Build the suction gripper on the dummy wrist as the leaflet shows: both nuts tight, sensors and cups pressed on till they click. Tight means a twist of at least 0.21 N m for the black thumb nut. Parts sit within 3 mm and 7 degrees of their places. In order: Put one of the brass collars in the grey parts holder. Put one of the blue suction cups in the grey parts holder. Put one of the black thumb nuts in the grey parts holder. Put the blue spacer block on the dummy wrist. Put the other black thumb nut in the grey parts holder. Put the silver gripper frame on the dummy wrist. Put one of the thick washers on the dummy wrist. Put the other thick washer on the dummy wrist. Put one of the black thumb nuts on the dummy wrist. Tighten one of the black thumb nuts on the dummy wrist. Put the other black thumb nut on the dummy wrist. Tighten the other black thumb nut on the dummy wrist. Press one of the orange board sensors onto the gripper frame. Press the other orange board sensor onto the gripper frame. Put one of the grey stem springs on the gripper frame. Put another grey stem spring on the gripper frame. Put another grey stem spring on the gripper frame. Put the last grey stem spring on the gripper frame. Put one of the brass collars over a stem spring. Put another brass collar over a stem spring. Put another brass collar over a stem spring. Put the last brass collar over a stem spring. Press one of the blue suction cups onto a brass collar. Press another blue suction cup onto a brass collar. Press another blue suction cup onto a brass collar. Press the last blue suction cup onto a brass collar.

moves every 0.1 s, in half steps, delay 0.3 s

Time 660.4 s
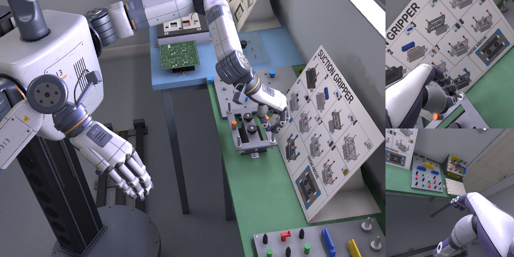C540 R449657401500600500589500454096t515488623i521606624m504606625r487607622l472604602e367648371 L537706487500600500401500512006t516464624i524443625m506443625r490459560l479460554e497638570

L500522500t500499500i500501500m500501500r500499500
Lt500501500i500499500m500499500r500500501
Lt500503500i500497500m500497500
Lt500505500i500495500m500495500
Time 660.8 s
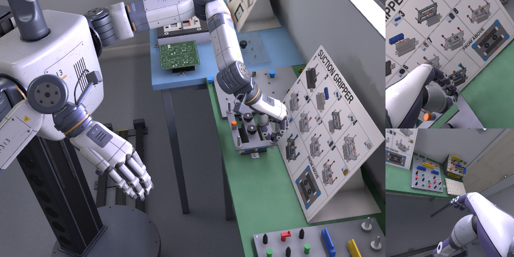C540 R449657401500600500589500454096t515488623i521606624m504606625r487607622l472604602e367648371 L537714487500600500401500512006t516464624i524443625m506443625r490459559l479460554e498642569

Lt500508500i500492500m500491500r500500502l500500502
Lt500506500i500494500m500494500l500500503
Lr500500502l500500503
Lr500500502
